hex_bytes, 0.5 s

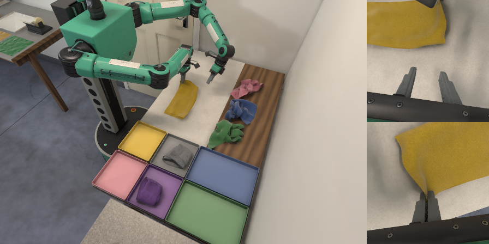R -5 969 1097, -10 97 -22, -39 -24 -89, 2. L 166 905 1035, -37 92 -13, 43 30 85, 42. Base. Camera 1013, 0 79 61, 100 0 0

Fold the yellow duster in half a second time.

8017677D8800800800FC18108997D98008008009DA7FF7367FD
